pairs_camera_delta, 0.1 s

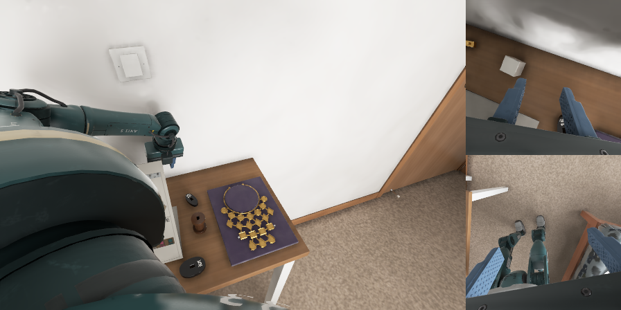R 410 148 146, 0 74 67, 74 45 -50, 110. L -241 38 777, -27 57 78, 89 -17 43, 45. Base. Head 42 42. Camera 671, 0 -74 -67

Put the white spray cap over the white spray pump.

R: position x=+0 y=+0 z=+0 | L: position x=-32 y=+17 z=+3 rotation rx=-2.0 ry=+7.7 rz=-1.8 | base forward=+0 left=+0 turn_left=+0.0 | head pan=-0.1 tilt=+0.0
